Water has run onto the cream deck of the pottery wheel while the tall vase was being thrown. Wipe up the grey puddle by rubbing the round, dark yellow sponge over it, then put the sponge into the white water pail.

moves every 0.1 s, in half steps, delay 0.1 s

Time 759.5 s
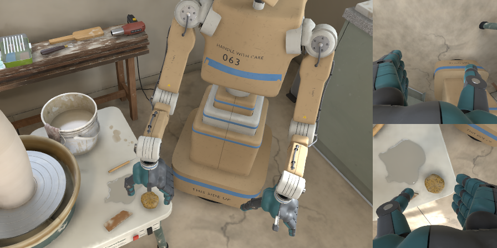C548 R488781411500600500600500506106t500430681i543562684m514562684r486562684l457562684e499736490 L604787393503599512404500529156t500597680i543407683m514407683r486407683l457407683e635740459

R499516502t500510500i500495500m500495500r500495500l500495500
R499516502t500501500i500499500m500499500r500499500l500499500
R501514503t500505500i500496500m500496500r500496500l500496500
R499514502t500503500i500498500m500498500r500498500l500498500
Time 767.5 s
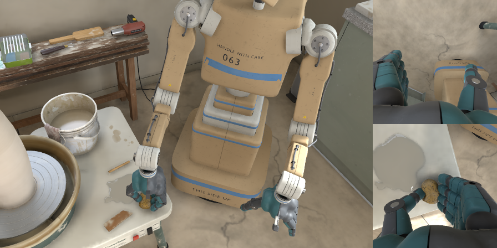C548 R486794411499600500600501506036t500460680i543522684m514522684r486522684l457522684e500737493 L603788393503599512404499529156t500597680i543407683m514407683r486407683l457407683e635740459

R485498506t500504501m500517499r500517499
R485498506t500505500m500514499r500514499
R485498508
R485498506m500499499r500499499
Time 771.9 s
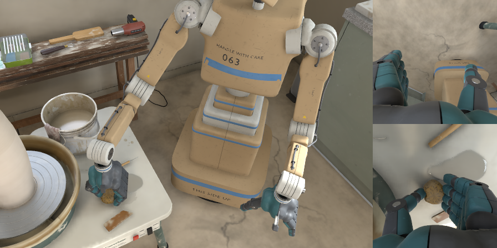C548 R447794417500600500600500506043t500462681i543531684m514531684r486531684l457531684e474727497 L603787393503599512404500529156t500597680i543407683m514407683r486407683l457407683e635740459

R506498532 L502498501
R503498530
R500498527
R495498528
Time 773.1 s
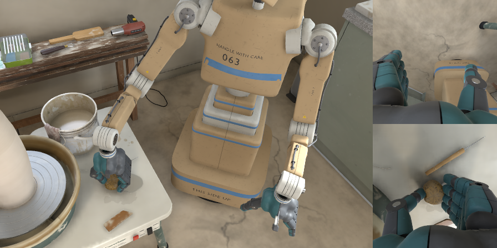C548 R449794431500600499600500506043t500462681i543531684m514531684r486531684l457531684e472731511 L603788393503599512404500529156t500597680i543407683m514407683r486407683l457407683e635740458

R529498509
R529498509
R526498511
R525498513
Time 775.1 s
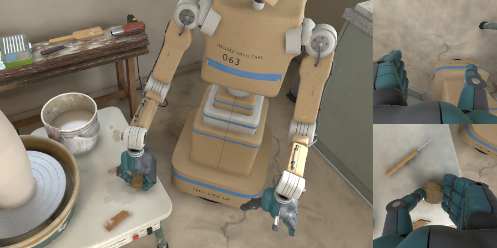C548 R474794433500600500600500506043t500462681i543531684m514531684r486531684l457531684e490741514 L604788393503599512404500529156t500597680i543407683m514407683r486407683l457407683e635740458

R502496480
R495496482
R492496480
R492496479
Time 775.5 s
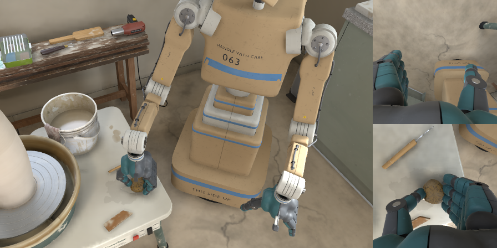C548 R474794428500600500600500506043t500462681i543531684m514531684r486531684l457531684e491740509 L604788393503599512404500529156t500597680i543407683m514407683r486407683l457407683e635740458

R492498480
R493496483
R494496487
R495496490
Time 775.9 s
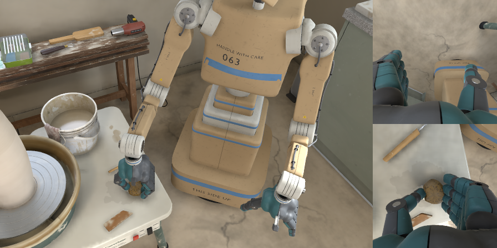C548 R473794424500600500600500506043t500462681i543531684m514531684r486531684l457531684e489739505 L604788393503599512404500529156t500597680i543407683m514407683r486407683l457407683e635740459

R497498495
hold
hold
R497498501
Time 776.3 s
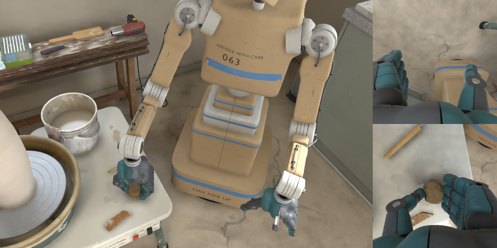C548 R472794423500600500600500506043t500462681i543531684m514531684r486531684l457531684e489738504 L604788393503599512404500529156t500597680i543407683m514407683r486407683l457407683e635740459

R493498502
R491498503
R489498503
R484496503
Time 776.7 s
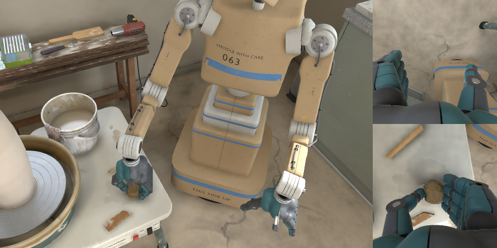C548 R471794423500600500600500506043t500462681i543531684m514531684r486531684l457531684e488738504 L604788393503599512404500529156t500597680i543407683m514407683r486407683l457407683e635740459

R480496504
R482498505
R482498505
R479496506
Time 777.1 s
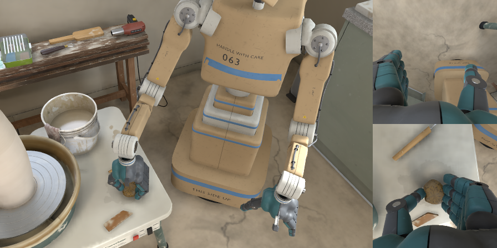C548 R467794424500600500600500506043t500462681i543531684m514531684r486531684l457531684e485737504 L604788393503599512404500529156t500597680i543407683m514407683r486407683l457407683e635740459

R481496506
R483498507
R480498508
R480498508
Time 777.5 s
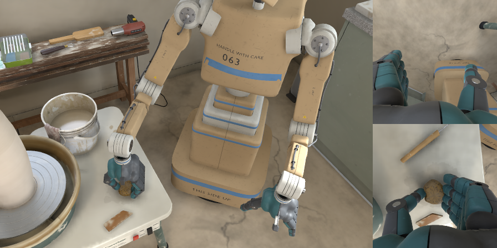C548 R462794425500600500600500506043t500462681i543531684m514531684r486531684l457531684e482735505 L604788393503599512404500529156t500597680i543407683m514407683r486407683l457407683e635740459

R482498509
R482498509
R482498509
R482498509
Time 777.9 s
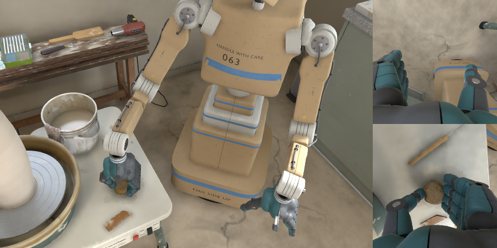C548 R458794426500600500600500506043t500462681i543531684m514531684r486531684l457531684e479734507 L603788393503599512404500529156t500597680i543407683m514407683r486407683l457407683e635740459

R482498509
R481496506
R481496506
R481496506
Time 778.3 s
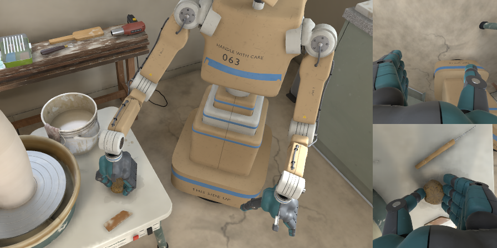C548 R454794428500600500600500506043t500462681i543531684m514531684r486531684l457531684e476733508 L603788393503599512404500529156t500597680i543407683m514407683r486407683l457407683e635740459

R481496506
R481496506
R484496505
R484498505
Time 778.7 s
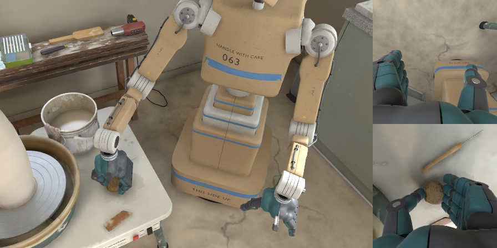C548 R450794429500600500600500506043t500462681i543531684m514531684r486531684l457531684e473732509 L603788393503599512404500529156t500597680i543407683m514407683r486407683l457407683e635740459

R486498504
R491498503
R495496503
hold
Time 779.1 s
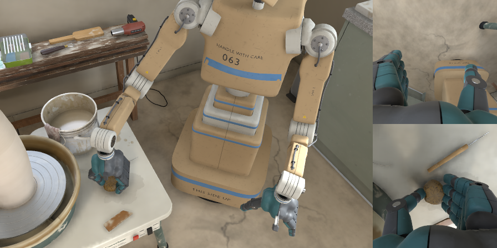C548 R447794429500600500600500506043t500462681i543531684m514531684r486531684l457531684e471731509 L603788393503599512404500529156t500597680i543407683m514407683r486407683l457407683e635740459

R499496502
hold
hold
R503490503
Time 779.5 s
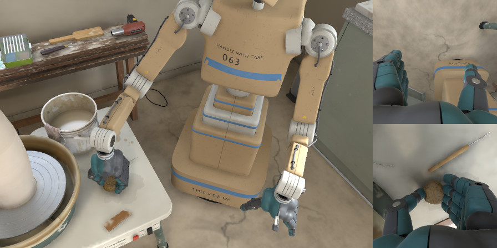C548 R447794429500600500600500506043t500462681i543531684m514531684r486531684l457531684e471730509 L603788393503599512404500529156t500597680i543407683m514407683r486407683l457407683e635740459

R505480504
R506470506497500501500
R506460506
R506450508497500501500
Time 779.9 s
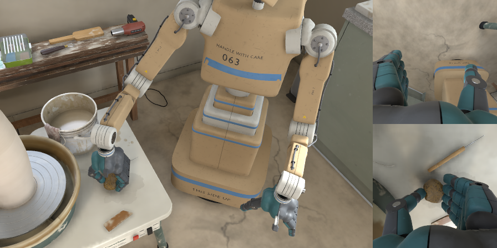C548 R448790430499600499600501506043t500462681i543531684m514531684r486531684l457531684e470730511 L603788393503599512404500529156t500597680i543407683m514407683r486407683l457407683e635740459

R508442509496500501500
R506440513496500501500
R504440512496500501500
R501440509496500501500
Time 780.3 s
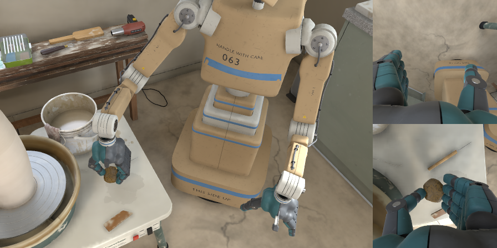C548 R449777432498600495600502506043t500462681i543531684m514531684r486531684l457531684e465728516 L603788393503599512404500529156t500597680i543407683m514407683r486407683l457407683e635740459

R501440509494500500500
R501440511493500502500
R500442513493500502500
R501448511493500502500
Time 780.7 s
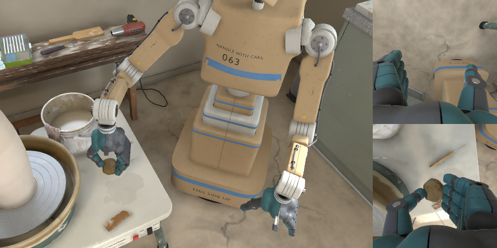C548 R449766434497599490600504505043t500462681i543531684m514531684r486531684l457531684e460724519 L603788393503599512404500529156t500597680i543407683m514407683r486407683l457407683e635740458

R499456510496500501500
R499468508497500501500
R500476506497500501500
R501486504
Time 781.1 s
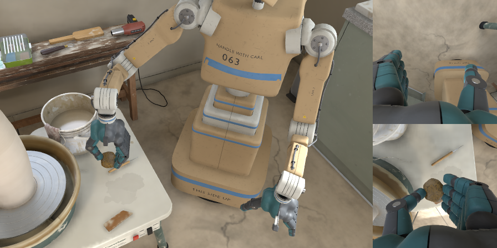C548 R449759436496599487600505505043t500462681i543531684m514531684r486531684l457531684e455720523 L603788393503599512404500529156t500597680i543407683m514407683r486407683l457407683e635740458

hold
R502496501
hold
hold
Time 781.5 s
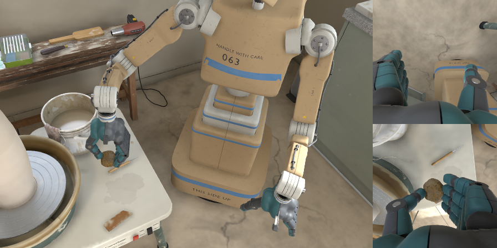C548 R449758436496599486600505505043t500462681i543531684m514531684r486531684l457531684e454719523 L603788393503599512404500529156t500597680i543407683m514407683r486407683l457407683e635740458

hold
R502490501 L502492501
R500476500e504488493 L502480501e495482496
R500460500498500499500e509472492 L501462498498500499500e495462496
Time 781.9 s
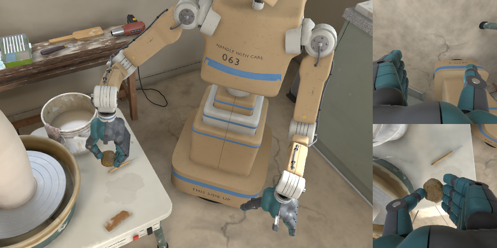C548 R449757436496599486600505505043t500462681i543531684m514531684r486531684l457531684e454718523 L603787393503599512404500529156t500597680i543407683m514407683r486407683l457407683e635740458

R500446500e511462493 L500448500e493450496
R501442503e510460489 L501444503e496448494
R501444503e510462489 L502446501e496448494
R502454501e514466490 L502456501e495450496
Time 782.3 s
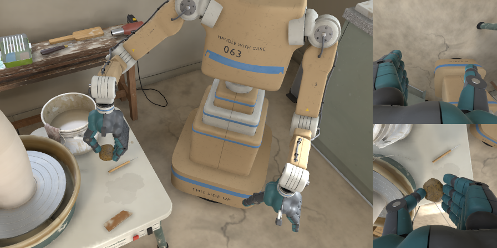C548 R448746436496599486600505505043t500462681i543531684m514531684r486531684l457531684e454710523 L603776393504599511404500529156t500597680i543407683m514407683r486407683l457407683e635731459

R502458501e516468490 L501460503e494452498
R501454503e514466490 L501456503e495452496
R501456503e513466492 L501456503e495452496
R503460503e516468490 L501460503e494452498
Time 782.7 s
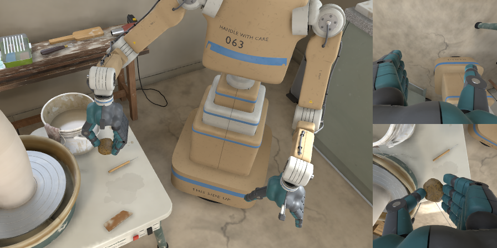C548 R448737436496599486600505505043t500462681i543531684m514531684r486531684l457531684e456702523 L603767393504599512404500529156t500597680i543407683m514407683r486407683l457407683e634721459

R503470503e520472492 L501472503e494452500
R501484503e516486490 Le496470499
hold
L501498503
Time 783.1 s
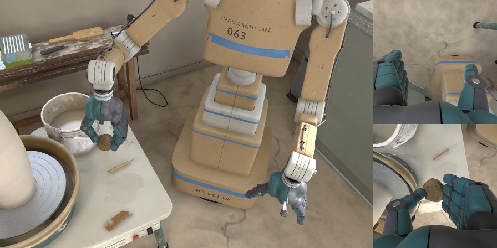C548 R448733436496599486600505505043t500462681i543531684m514531684r486531684l457531684e458695523 L603763393504599512404500529156t500597680i543407683m514407683r486407683l457407683e634712460

R502492501499500502500 L502494501500500500500
L502494501
R502494501
hold
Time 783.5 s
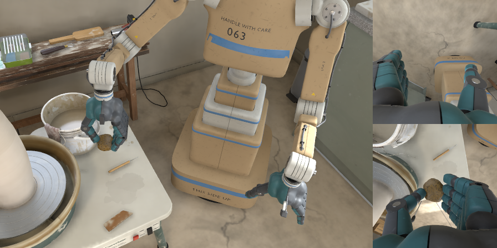C548 R449732436496599486600505505043t500462681i543531684m514531684r486531684l457531684e458696523 L603763393504599512404500529156t500597680i543407683m514407683r486407683l457407683e634712460

R498496506
R493496515
R486496523503500499500
R481494527
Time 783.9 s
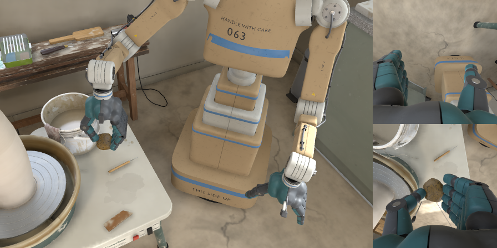C548 R447733438496599486600505505043t500462681i543531684m514531684r486531684l457531684e458695524 L603763393504599512404500529156t500597680i543407683m514407683r486407683l457407683e634712460

R474494536
R467496542503500499500
R464494545
R464494545503500499500
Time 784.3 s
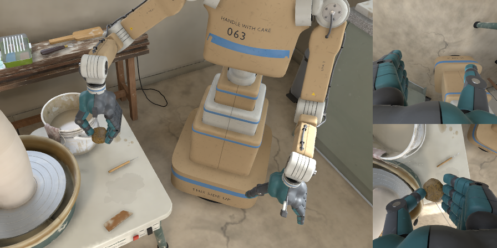C548 R440732446497599488600504505043t500462681i543531684m514531684r486531684l457531684e450687534 L603763393504599512404500529156t500597680i543407683m514407683r486407683l457407683e634712460

R464496545504500499500
R465498543
R464498541502500501500
R463498543502500501500
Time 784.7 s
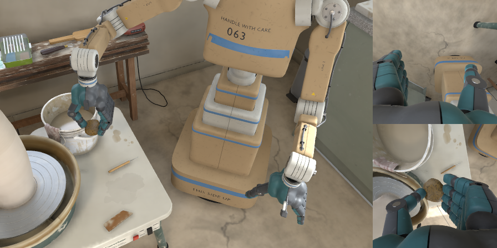C548 R433733454497599490600503505043t500462681i543531684m514531684r486531684l457531684e446681541 L603763393504599512404500529156t500597680i543407683m514407683r486407683l457407683e634712460

R461496542503500499500
R463496543504500499500
R463496543
R461496542502500501500
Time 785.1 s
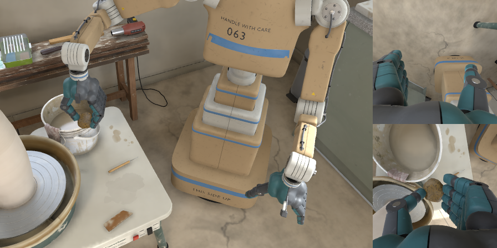C548 R424733463498600493600503506043t500462681i543531684m514531684r486531684l457531684e442672549 L603763393504599512404500529156t500597680i543407683m514407683r486407683l457407683e634712460

R458498543503500499500
R458500543504500499500
R458502543
R459502541502500501500
